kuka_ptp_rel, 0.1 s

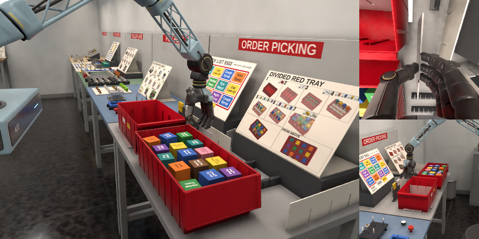R joints -26 53 -4 83 4 43 12, 778 310 116, 2 0 -100, 99 16 2, 0, tips 0 -11 175, 30 10 178, 0 10 178, -30 10 178. Torso joints 628. Base. Camera 380 -726 508, 27 91 -31, 96 -28 2

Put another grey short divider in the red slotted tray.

PTP_REL {A1 0.05, A2 -1.25, A3 -0.05, A4 -0.20, A5 -0.11, A6 1.47, A7 -0.01}
